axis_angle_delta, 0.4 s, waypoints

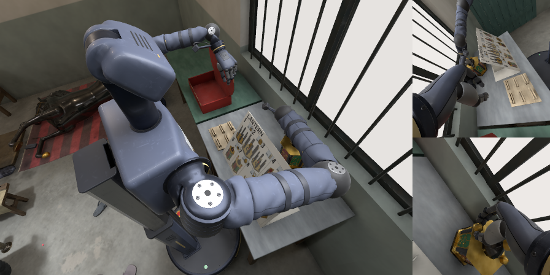R 605 -24 954, -1 -7 -100, 98 17 -3, 21, tips 15 28 124, 24 64 126, 6 65 125, -10 40 63, -21 39 57. L 470 295 1128, 0 -7 -100, -1 100 -7, 7, tips 16 -31 125, 16 -62 126, 7 -44 74, -10 -40 66, -21 -39 60. Base. Camera 52 -373 1733, 21 57 -79, 85 -51 -14

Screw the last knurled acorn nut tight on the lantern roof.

right position: -0.2 0.1 0.0; rotation: 0.02 0.07 1.00 37.4; gripper: 1.7; thumb: 0.0 0.0 0.0; index: 0.0 -0.8 0.0; middle: 0.0 -0.1 0.0; ring: 0.0 0.0 0.3; little: 0.0 0.0 0.3
left position: 0.0 0.1 0.0; gripper: 0.6; thumb: 0.0 0.1 0.0; index: 0.1 -0.1 0.0; middle: 0.0 0.0 -0.1; ring: 0.0 0.0 0.0; little: 0.1 0.0 -0.1
base: 0.0 0.0 0.0
